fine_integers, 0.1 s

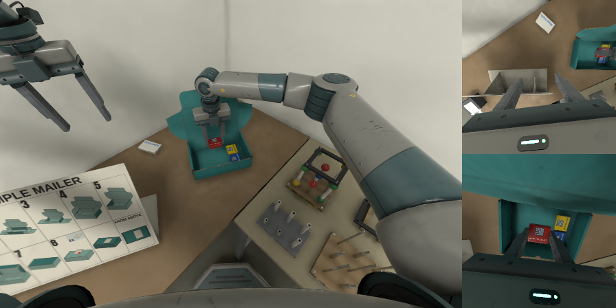R 634 51 112, -1 0 -100, 25 -97 0, 55. L 488 359 352, 0 0 -100, 40 -92 0, 84. Base. Head -2 50. Camera 133 0 627, 64 -2 -77, -4 -100 0
63398,5069,11168,-31124,-4001,152,5513,48792,35916,35205,30732,6425,27,8404,0,0,0,-355,8718

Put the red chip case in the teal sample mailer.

64790,4245,6190,-31152,-3926,-3,5045,48766,35920,35212,30729,6423,22,8404,-1,0,0,-353,8713
